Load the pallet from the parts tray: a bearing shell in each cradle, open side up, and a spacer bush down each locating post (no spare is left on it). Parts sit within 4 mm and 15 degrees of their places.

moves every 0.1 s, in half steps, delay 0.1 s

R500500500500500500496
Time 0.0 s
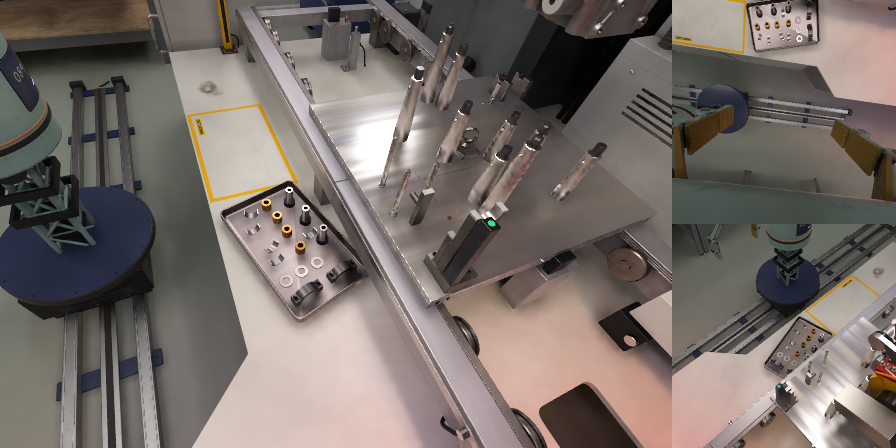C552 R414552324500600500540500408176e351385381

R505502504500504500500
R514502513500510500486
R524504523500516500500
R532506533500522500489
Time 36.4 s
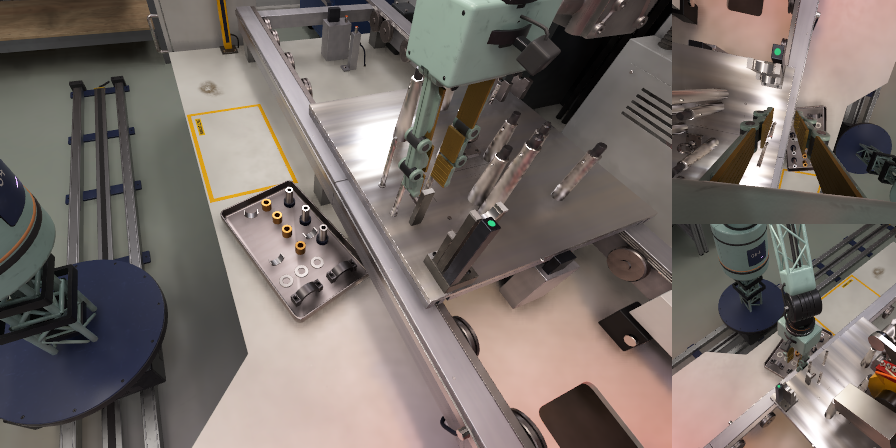C552 R540585343504600496411502454043e452418346

R415524548503468505495
R418530551503468505500
R421538552503468505500
R424544553503468505500
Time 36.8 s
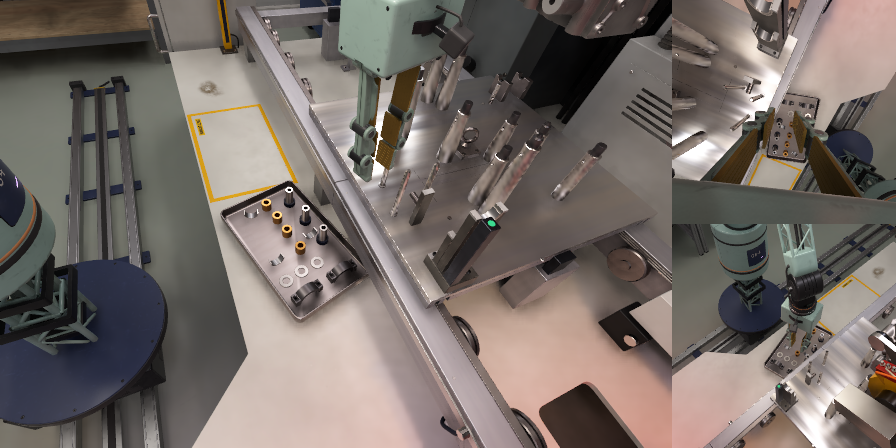C552 R521589353504600497425501434038e445412351

R426548552503468505500
R430554552503468505500
R435558551503468505500
R438562549503472505500
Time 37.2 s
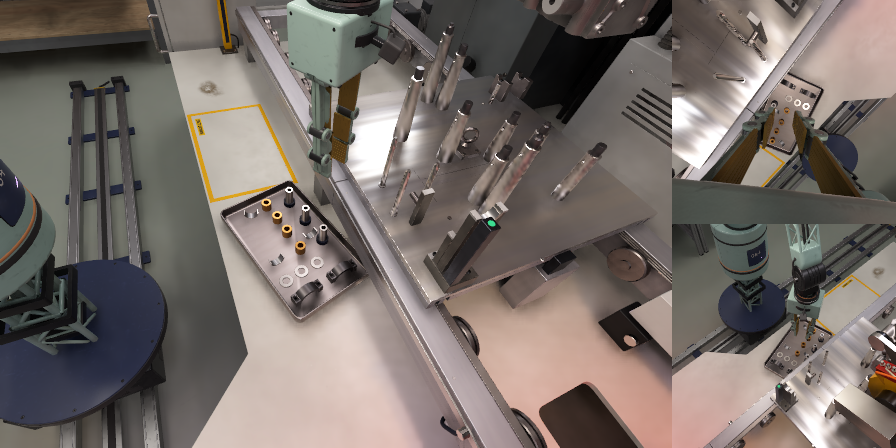C552 R505600364503600498444500417038e445413358

R440568549503476505500
R445570546502484504500
R449574541
R454578541503498501500
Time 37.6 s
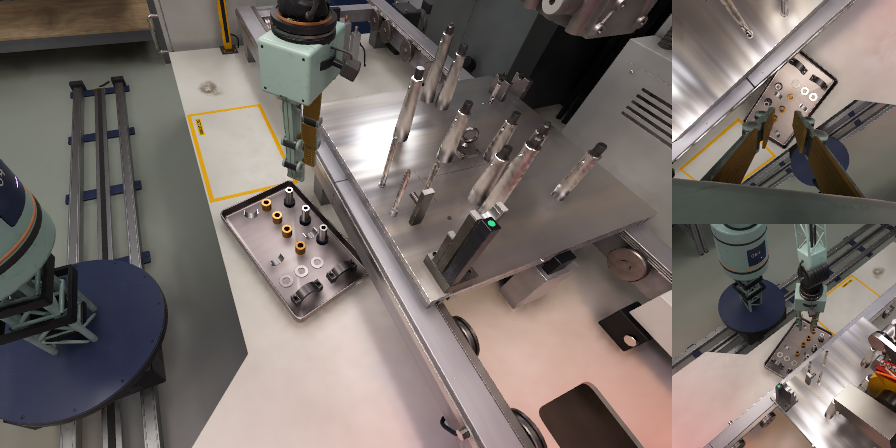C552 R492614375501600499459499409038e451419368

R459584538
R464586533
R469588531
R473592526
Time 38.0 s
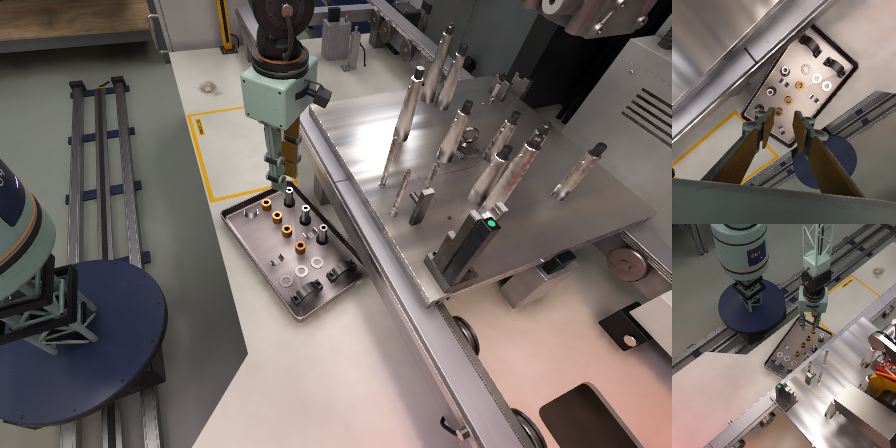C552 R483633383500600499460500408038e460432378

R479594520
R485590515
R490578510
R493560504
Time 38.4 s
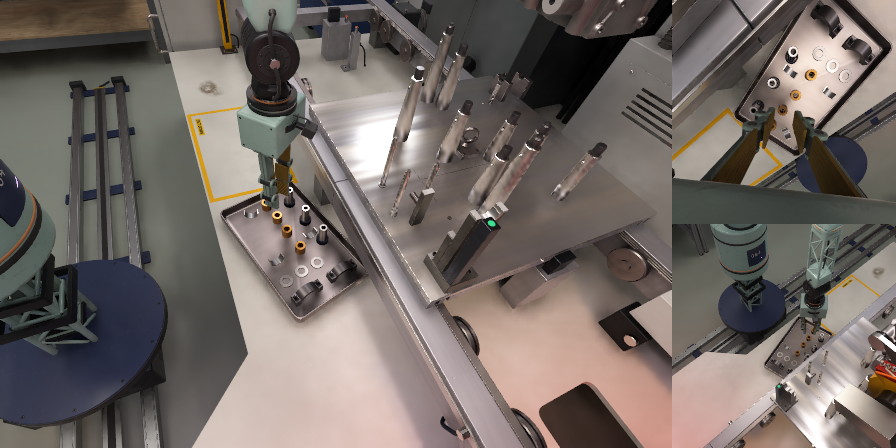C552 R478653388499600500460500408038e471451386

R496542502
R500522500
R500506500
hold
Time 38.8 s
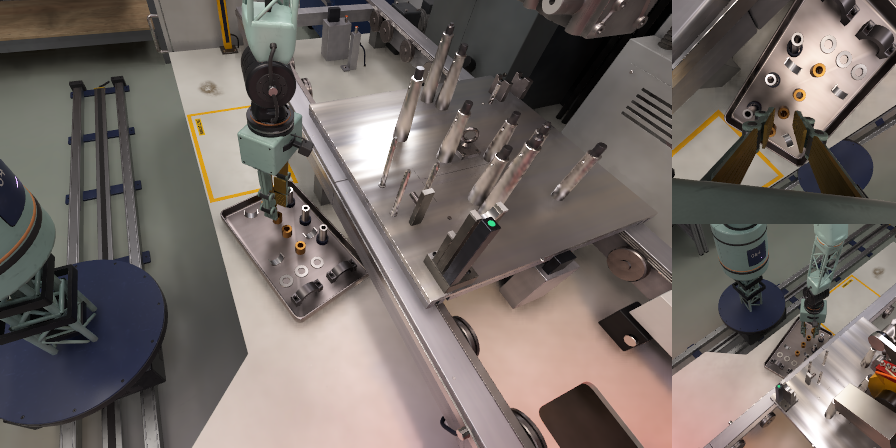C552 R477663388500600500460500408038e476460388

hold
R500506500
R500510500
R503516501
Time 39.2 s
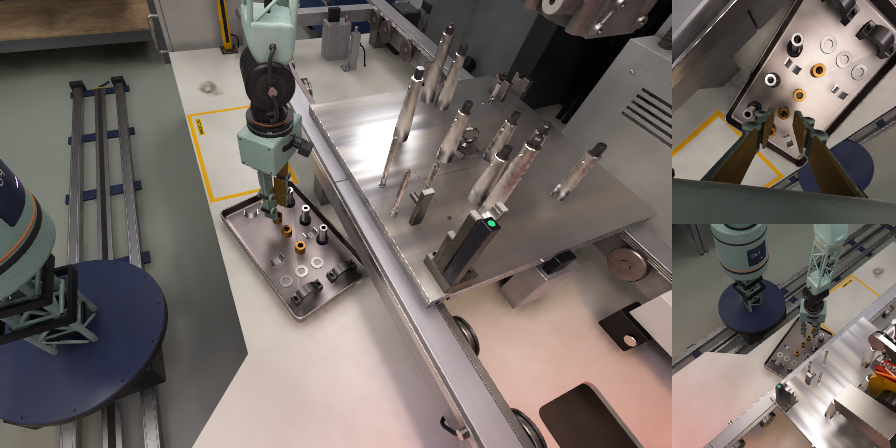C552 R477663388500600500460500408038e476461388

R502520499
R500522500
R500522500
R500516500
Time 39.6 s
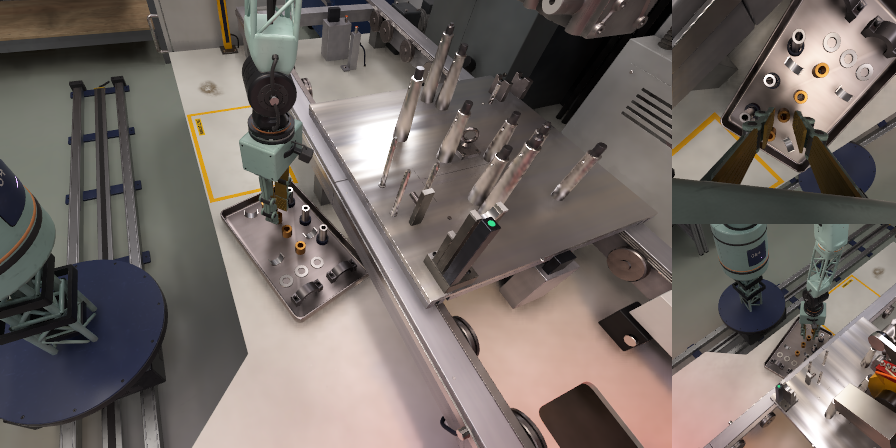C552 R477667388500600500460500408038e478465389

R500512500
hold
R500502500
hold
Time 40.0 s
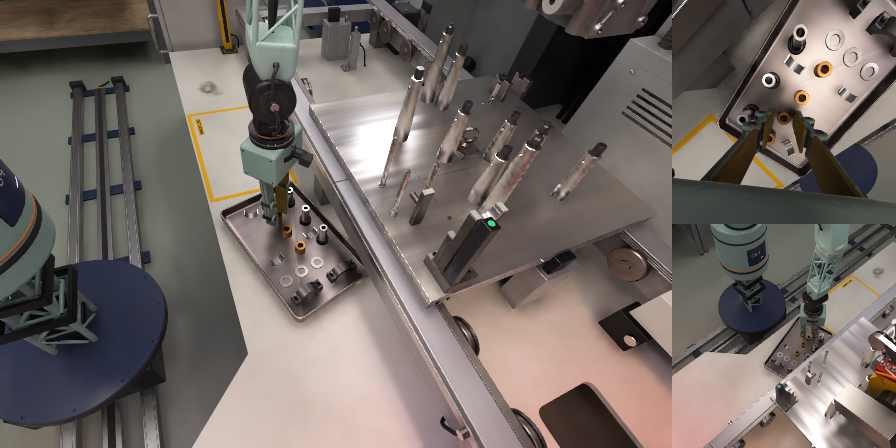C552 R477670388500600500460500408038e479468389

hold
R500500500500500500481
hold
hold
hold
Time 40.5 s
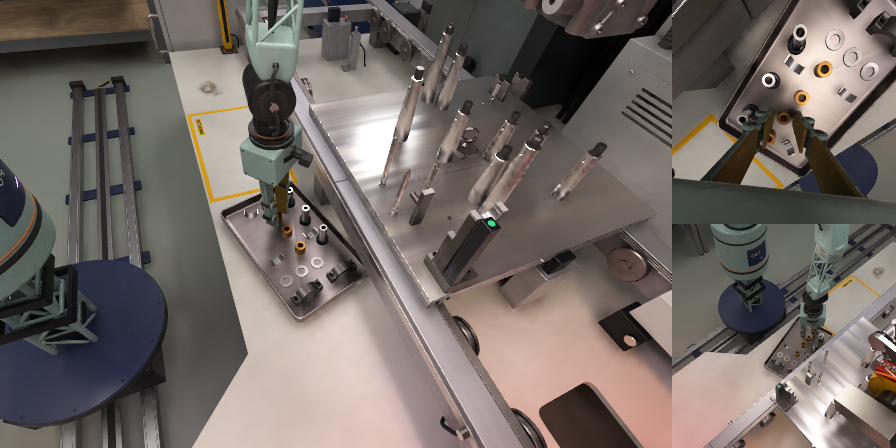C552 R477670388500600500460500408037e479468389

hold
hold
R500500500500500500493
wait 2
R500486500
R500468500
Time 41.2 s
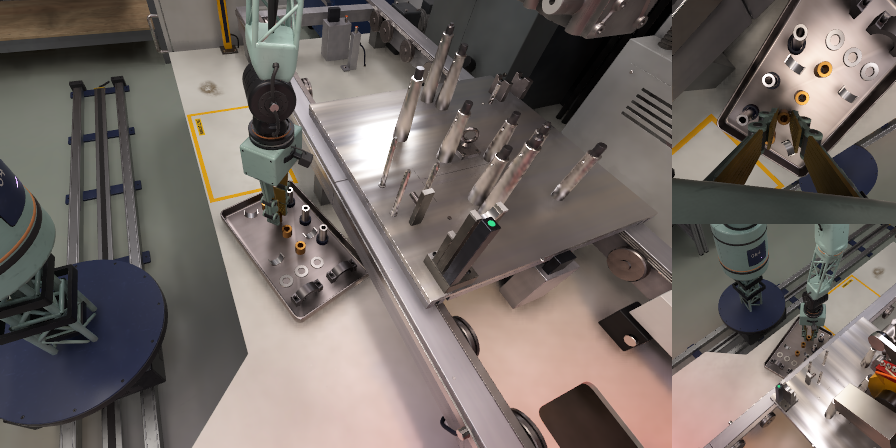C552 R477670388500600500460500408025e479468389

R500446500
R504432500
R504422500
R506416499
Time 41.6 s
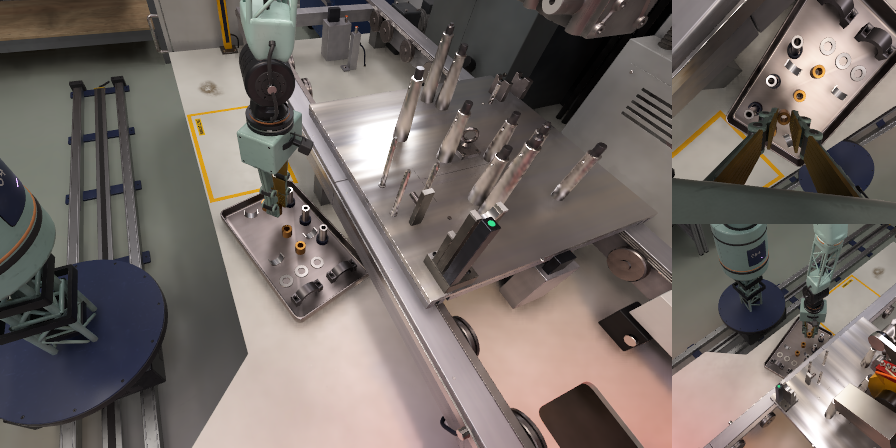C552 R478660388501600500460501408025e474457387

R507412501
R509412500
R512414498
R516414496
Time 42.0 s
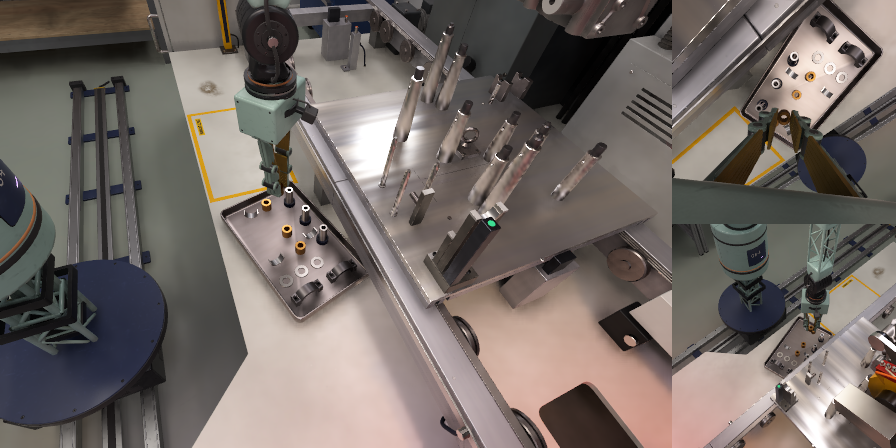C552 R479641388501600500460501408025e464439384

R519414497
R523414497
R527416495
R529418495
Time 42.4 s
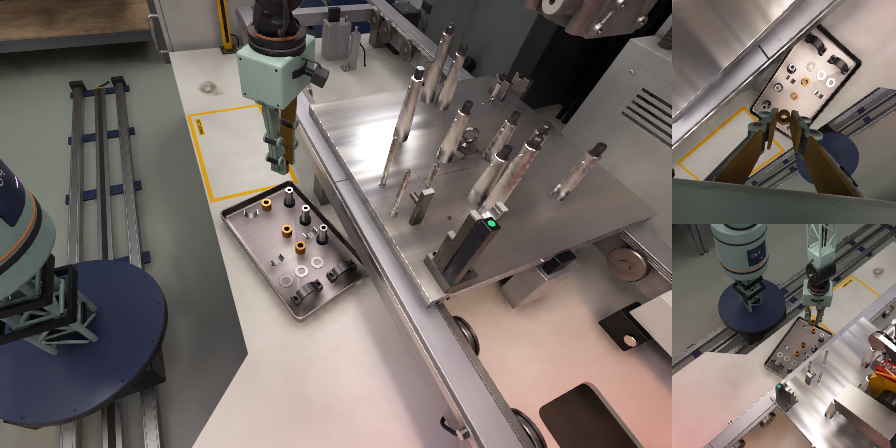C552 R483622388501600500460501408025e452423378

R534420495
R538422495
R545424494
R549428494
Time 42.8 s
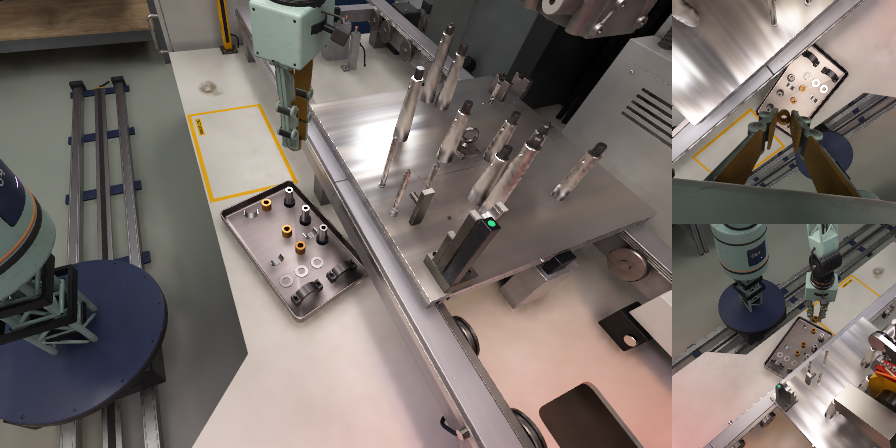C552 R490604387500600500460500408025e442412373

R554432491
R561438490
R567442489
R569448488
